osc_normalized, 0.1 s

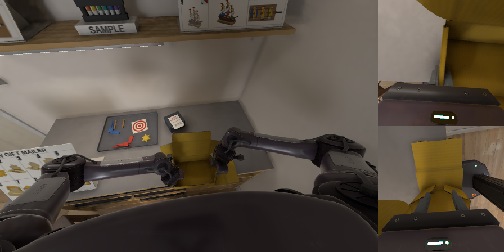R 318 -196 882, 0 0 -100, -100 4 0, 54. L 329 45 826, 26 0 -97, -6 -100 -1, 9. Base. Head -9 54. Camera 125 -11 1587, 57 -9 -81, -15 -99 0

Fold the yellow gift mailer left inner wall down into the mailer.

[0.000, 0.000, 0.000, 0.000, 0.000, 0.000, 0.02, 0.000, 0.000, 0.003, -0.006, 0.001, 0.000, 0.64, 0.000, 0.000, 0.000, 0.000, 0.000]
